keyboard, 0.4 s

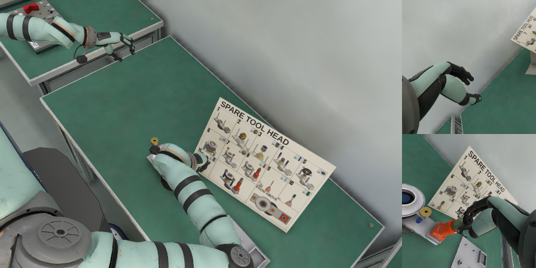R 65 865 439, 0 100 -1, 79 0 61, 27, tips 13 19 105, 20 59 105, 5 59 106. L -174 758 797, 43 89 11, -79 43 -44, 34, tips 13 -16 105, 20 -62 106, 5 -62 105. Base. Camera 1080, 8 83 55, 100 -10 0

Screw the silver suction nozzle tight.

R> a2 s1 q44 z3 index 0 -1 0 L> d1 s1 x1
